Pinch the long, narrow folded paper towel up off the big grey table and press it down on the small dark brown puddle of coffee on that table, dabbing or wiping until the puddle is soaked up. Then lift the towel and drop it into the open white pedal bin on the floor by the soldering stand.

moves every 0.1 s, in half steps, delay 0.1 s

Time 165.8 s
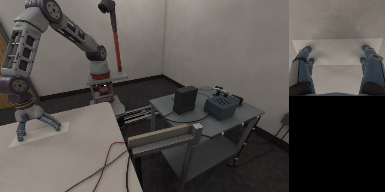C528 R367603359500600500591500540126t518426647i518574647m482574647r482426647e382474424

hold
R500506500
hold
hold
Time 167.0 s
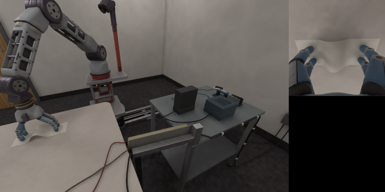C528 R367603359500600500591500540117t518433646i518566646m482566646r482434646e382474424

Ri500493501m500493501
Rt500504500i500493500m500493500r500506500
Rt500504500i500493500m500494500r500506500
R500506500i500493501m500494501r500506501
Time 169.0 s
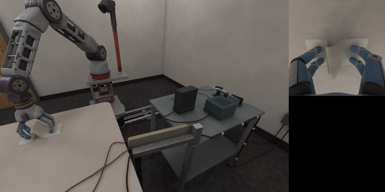C528 R367603359500600500591500540070t518455646i518541646m482542646r482457646e382474424

Rt500505500i500495500m500495500r500505500
Ri500495501m500495501r500505501
Rt500505501i500495501m500495501r500505501
Rt500505501i500495501m500495501r500505501
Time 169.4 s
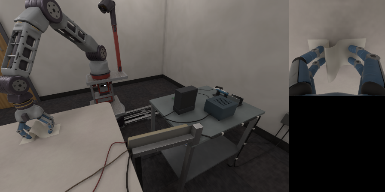C528 R367603359500600500591500540060t518460647i518536646m482538647r482461646e382473424

Rt500505500i500495500m500495500r500505500
Rt500505500i500495500m500495500r500505500
Rt500505500i500495500m500495500r500505500
Rt500505500i500495500m500495500r500505500
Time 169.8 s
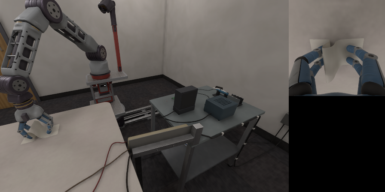C528 R367603359500600500591500540051t518465647i518532646m482533647r482465646e382473424

Rt500506500i500495500m500495500r500505500
Rt500506500i500495500m500495500r500505500
Rt500506500i500495500m500495500r500505500
Rt500506500i500495500m500495500r500505500
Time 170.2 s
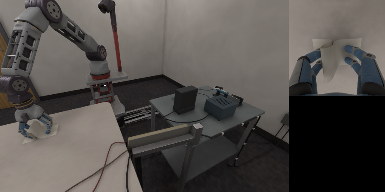C528 R367603359500600500591500540038t518472647i518526646m482528646r482471646e382473424

Rt500506500i500496500m500495500r500505500
Rt500506500i500496500m500495500r500504500
Rt500506500i500496500m500495500r500504500
Rt500505500i500496500m500496500r500504500
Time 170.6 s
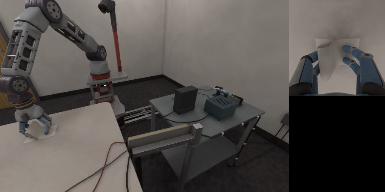C528 R367603359500600500591500540026t518479647i518521646m482522646r482476646e382473424

Rt500505500i500496500m500496500r500504500
Rt500505500i500496500m500496500r500504500
Rt500505500i500496500m500496500r500504500
Rt500505500i500496500m500496500r500504500
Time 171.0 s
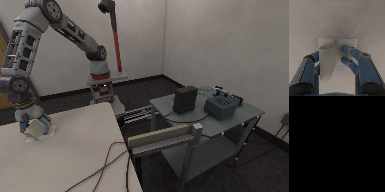C528 R367603359500600500591500540017t518485646i518518646m482518646r482481646e382474424

Rt500504500m500496500r500504500
Rt500504501i500496501m500496501r500504501
Rt500504501
Rt500504501i500496501m500496501r500504501
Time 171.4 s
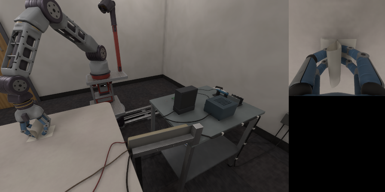C528 R367603359500600500591500540006t518491647i518513647m482513647r482486647e382473424

Rt500505500i500495500m500495500r500505500
Rt500506500i500495500m500495500r500505500
Rt500506500i500494500m500495500r500505500
R501506503t500501500i500499500m500495500r500505500
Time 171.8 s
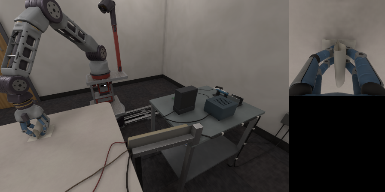C528 R367603358500600500591500540001t518495648i518511648m482508647r482491647e382473424

Rt500500499m500494500r500506500
Rm500494499r500507499
Rt500503499i500497499r500503499
R500506500t500512495i500485493m500485492r500516492
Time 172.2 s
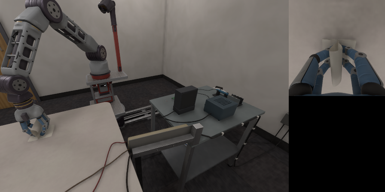C528 R367603359500600500591500540001t518494647i518511647m482507648r482491648e382473424

Rt500521489i500472485m500472483r500529483
Rt500528482i500462475m500463473r500538473
Rm500463474r500538474
R502506501
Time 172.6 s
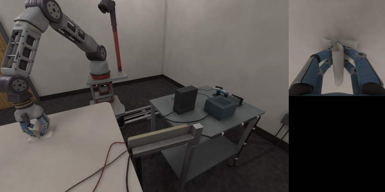C528 R367603358500600500592500540000t518495647i518511647m482507647r482492647e382473424

hold
hold
Ri500463476
hold
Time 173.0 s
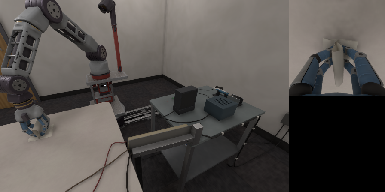C528 R367603359500600500592500540000t518495647i518511647m482507647r482492647e382473424

hold
hold
R499508502
hold
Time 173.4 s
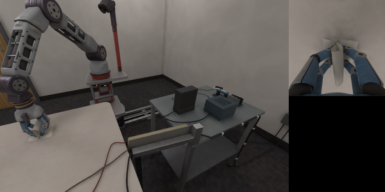C528 R367603359500600500592500540000t518495647i518511647m482507647r482492647e382473424

R502506501
hold
hold
hold
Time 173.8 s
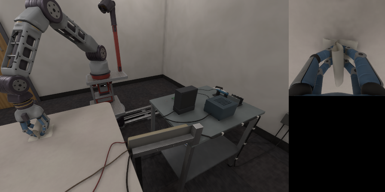C528 R367603359500600500592500540000t518495647i518511647m482507647r482492647e382473424

hold
hold
hold
hold
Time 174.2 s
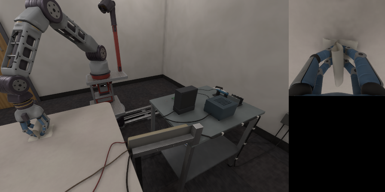C528 R367603359500600500592500540000t518495647i518511647m482507647r482492647e382473424

hold
hold
hold
hold
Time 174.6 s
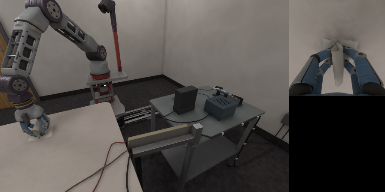C528 R367603359500600500592500540000t518495647i518511647m482507647r482492647e382473424

hold
hold
hold
hold
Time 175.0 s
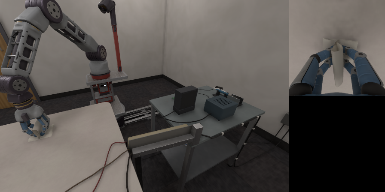C528 R367603359500600500592500540000t518495647i518511647m482507647r482492647e382473424

hold
hold
hold
hold
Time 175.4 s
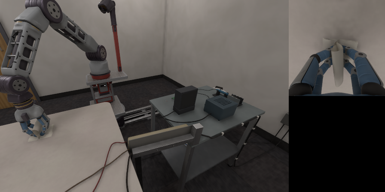C528 R367603359500600500592500540000t518495647i518511647m482507647r482492647e382473424

hold
hold
hold
hold
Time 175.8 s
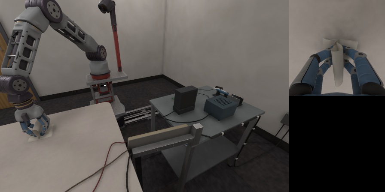C528 R367603359500600500592500540000t518495647i518511647m482507647r482492647e382473424

hold
hold
hold
hold
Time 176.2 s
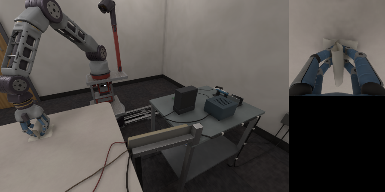C528 R367603359500600500592500540000t518495647i518511647m482507647r482492647e382473424

hold
hold
R500500500
R499498502
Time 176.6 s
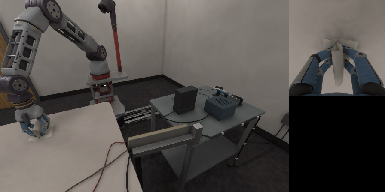C528 R367603359500600500592500540000t518495647i518510647m482507647r482492647e382473424

R499492502
R500486500
R499478502
R499474504
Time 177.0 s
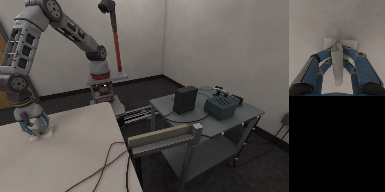C528 R367601359500600500591500540000t518495647i518510647m482507647r482492647e382472425

R497468508
R495464511
R492464516
R492466519
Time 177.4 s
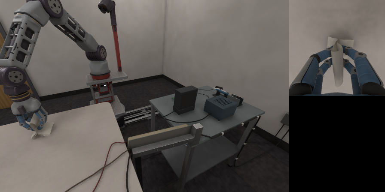C528 R366593361500600500591500540000t518495647i518510647m482507647r482492647e382466430

R492468519
R492468516
R493474514
R495480511
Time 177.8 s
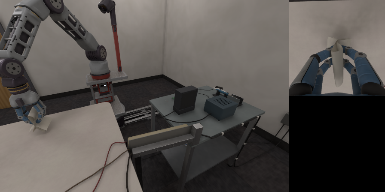C528 R365586365500600500592500540000t518495647i518510647m482507647r482492647e382462434

R498490506
hold
hold
R500500500
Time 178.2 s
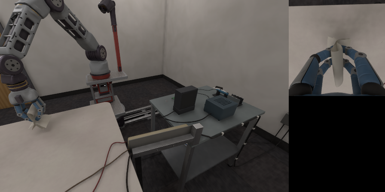C528 R364585366500600500591500540000t518495647i518510647m482507647r482492647e382461435

B500498500
B500489500
B500476500
B500463500
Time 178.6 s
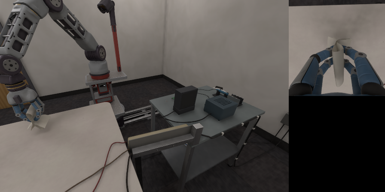C528 R360585364500600500591500540000t518495647i518510647m482507647r482492647e378461434

B500452500
B500444500
B499438499
B499435499
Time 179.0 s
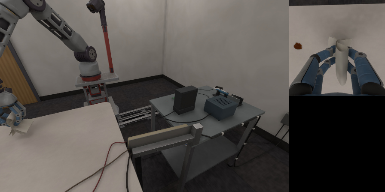C528 R339585355500600500592500540000t518495647i518510647m482507647r482492647e357461425

B500436500
B501440500
B500446500
B499454500
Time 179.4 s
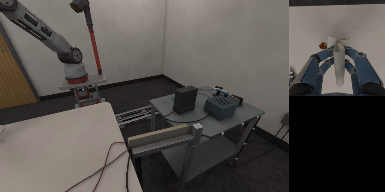C528 R315585344500600500592500540000t518495647i518510647m482507647r482492647e333461414

B500465500
Rt500527483 B501478500
hold
hold
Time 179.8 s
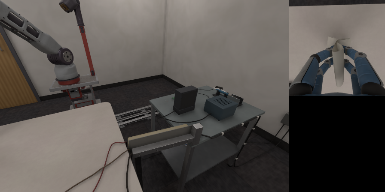C528 R306585340500600500592500540000t518495647i518510647m482507647r482492647e324461410

hold
hold
hold
hold
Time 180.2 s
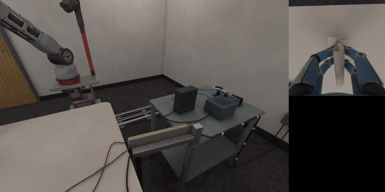C528 R306585340500600500592500540000t518495647i518510647m482507647r482492647e324461410

R500502500
R500506500
R500512500
R500512500
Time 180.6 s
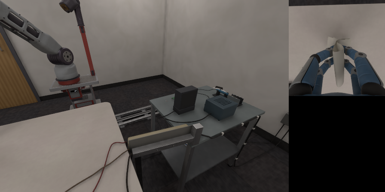C528 R306586340500600500592500540000t518495647i518510647m482507647r482492647e324461409

R500512500
R500512500
R500512500
R500512500
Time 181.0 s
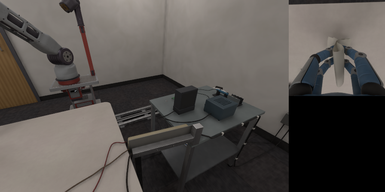C528 R306589340500600500592500540000t518495647i518510647m482507647r482492647e323462408

R500512500
R500512500
R500512500
R500512500
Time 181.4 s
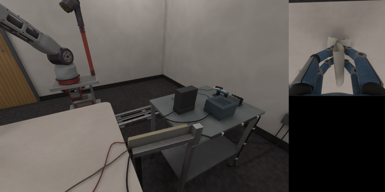C528 R306591340500600500592500540000t518495647i518510647m482507647r482492647e323464407

R500512500
R500512500
R500512500
R500512500
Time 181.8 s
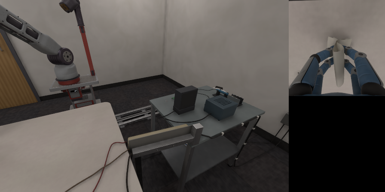C528 R306594340500600500592500540000t518495647i518510647m482507647r482492647e323465406

R500512500
R500512500
R500510500
R500510500
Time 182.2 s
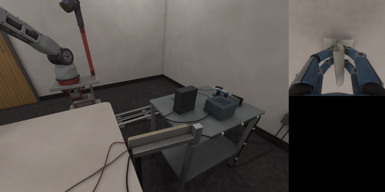C528 R306596340500600500592500540000t518495647i518510647m482507647r482492647e322466405

R500512500
R500514500
R500512500
R500512500
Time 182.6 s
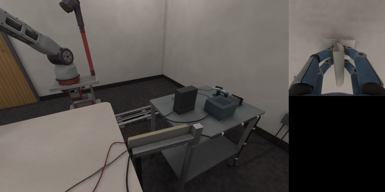C528 R306599340500600500592500540000t518495647i518510647m482507647r482492647e322468403

R500512500
R500510500
R500508500
R500508500
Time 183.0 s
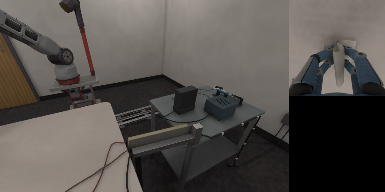C528 R306601340500600500592500540000t518495647i518510647m482507647r482492647e322469403

R500508500
hold
R500504500
R500504500
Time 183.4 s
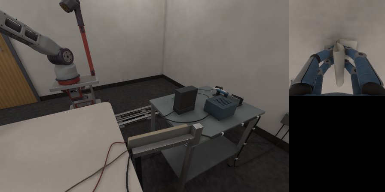C528 R306602340500600500592500540000t518495647i518510647m482507647r482492647e322470402

R500504500
R500504500
hold
R500504500
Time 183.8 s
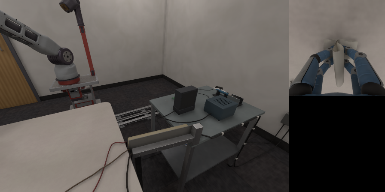C528 R306603340500600500592500540000t518495647i518510647m482507647r482492647e322470402

hold
R500500500
R502500501
hold
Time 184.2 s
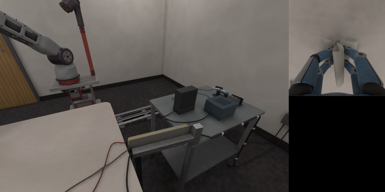C528 R306603340500600500592500540000t518495647i518510647m482507647r482492647e322470402

hold
hold
hold
hold
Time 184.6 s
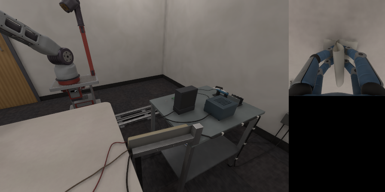C528 R306603340500600500592500540000t518495647i518510647m482507647r482492647e322470402

R500502500
hold
R502504501
hold
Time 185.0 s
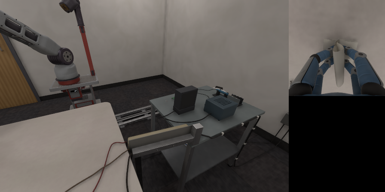C528 R306603340500600500592500540000t518495647i518510647m482507647r482492647e322470402

hold
R500504500
hold
hold
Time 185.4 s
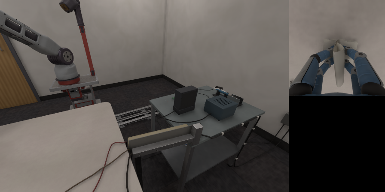C528 R306603340500600500592500540000t518495647i518511647m482507647r482492647e322470402

hold
hold
hold
hold
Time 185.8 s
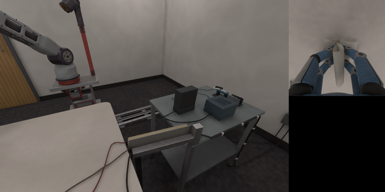C528 R306603340500600500592500540000t518495647i518511647m482507647r482492647e322470402

hold
R503504499
R504504498
R507504497
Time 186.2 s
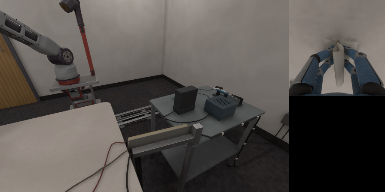C528 R307603340500600500592500540000t518495647i518511647m482507647r482492647e322470402

R508504498
R509504501
R508504503
R507504507
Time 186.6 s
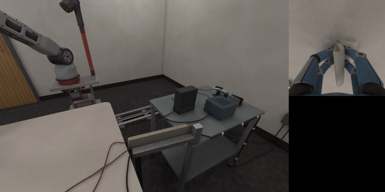C528 R308603340500600500592500540000t518495647i518510647m482507647r482492647e323470402

R505504511
R502504511
R498504513
R495504514
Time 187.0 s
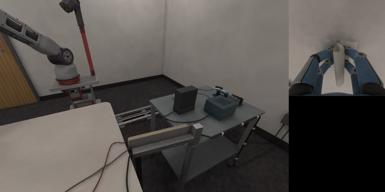C528 R309603342500600500591500540000t518495647i518511647m482507647r482492647e323469402

R492504512
R490504508
R488504507
R488504507
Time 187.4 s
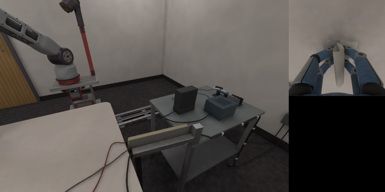C528 R307603344500600500592500540000t518495647i518511647m482507647r482492647e322468403

R488504504
R490504501
R489504498
R489504495
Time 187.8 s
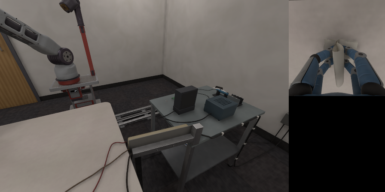C528 R305603344500600500592500540000t518495647i518511647m482507647r482492647e321468403

R490504493
R491502492
R495504489
R496504488
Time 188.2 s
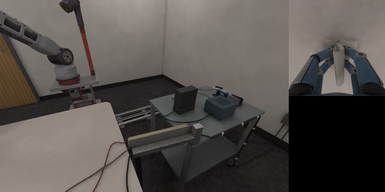C528 R304603342500600500592500540000t518495647i518511647m482507647r482492647e320469403

R499504487
R499504487
R502504487
R503504488
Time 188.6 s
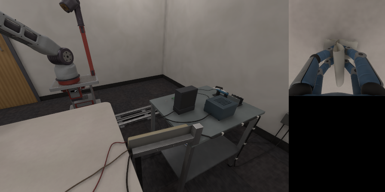C528 R304603340500600500592500540000t518495647i518511647m482507647r482492647e320471402

R506504487
R506504487
R508504488
R508502491
